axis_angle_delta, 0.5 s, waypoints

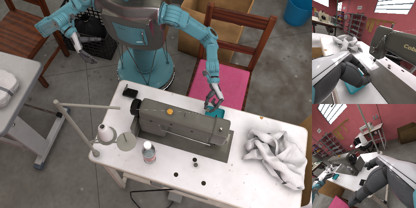R 437 -61 1027, -24 89 -40, 96 16 -22, 96, tips 15 -12 123, 21 106 124, 4 106 125. L 495 551 828, 81 -30 -51, -34 -94 0, 7, tips 16 -32 124, 15 -62 125, 7 -45 63. Camera 1163 513 2204, -40 -15 -90, -30 95 -3

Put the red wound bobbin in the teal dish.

right position: 0.1 0.1 0.0; rotation: 0.50 0.46 0.74 0.2
left position: -0.1 3.8 -3.0; rotation: 0.05 0.10 0.99 6.0; gripper: 0.0; thumb: 0.1 -0.8 -0.2; index: 0.2 0.9 -0.3; middle: 0.0 0.0 0.0
